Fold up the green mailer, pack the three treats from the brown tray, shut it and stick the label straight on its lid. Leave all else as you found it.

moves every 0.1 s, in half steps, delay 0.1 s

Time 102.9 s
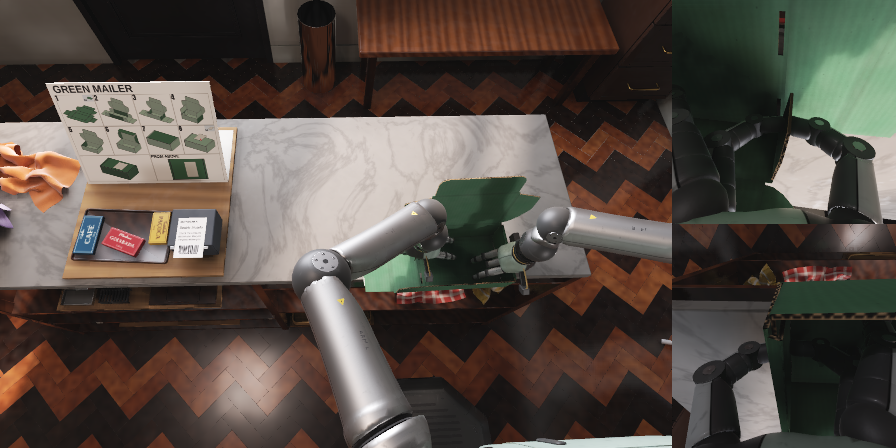C567 R616765334507599510401508491004t500490628i523581644m500511630r477577645e670657304 L557762344506598517400507496000t500511629i523405635m500495630r477404635e495662295

L503518495491498511500t500485489i500506504
L500520496492496514500i500506504m500526480r500504502
L497522498491496515500i500504502m500525481r500505503
L496524500488498516500r500506504
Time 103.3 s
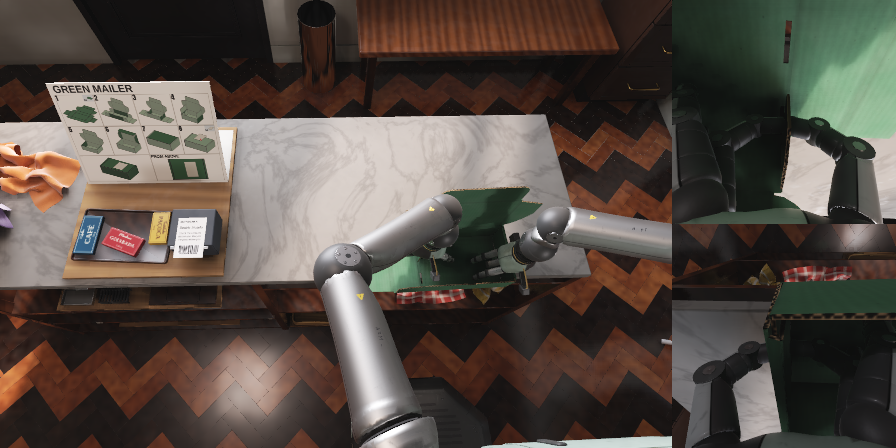C567 R617765334507599510401508491004t500490628i523581644m500512630r477577645e670657304 L559764343498599512400499494000t500511628i523412641m500495629r477411639e504663298

L496528500488498516500t500484490i500501501r500506504
L496528500491498511500i500503501m500525483r500504502
Lr500501500
Li500501500
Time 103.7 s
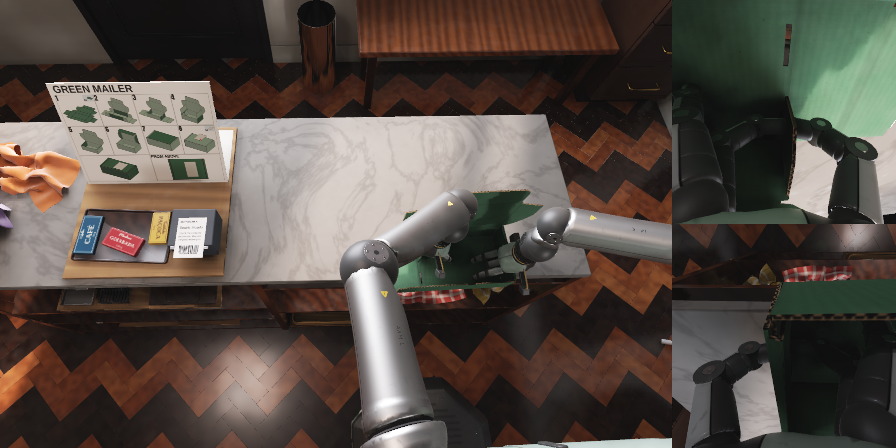C567 R617765334507599511401508491004t500490628i523581644m500512630r477577645e670657304 L559765343489599506401489494000t500512627i523414642m500496627r477417643e514663300

Li500504502r500502501
R499520495502498489500 Li500506503r500503501
R499516495499498506500
R499510495496500526500
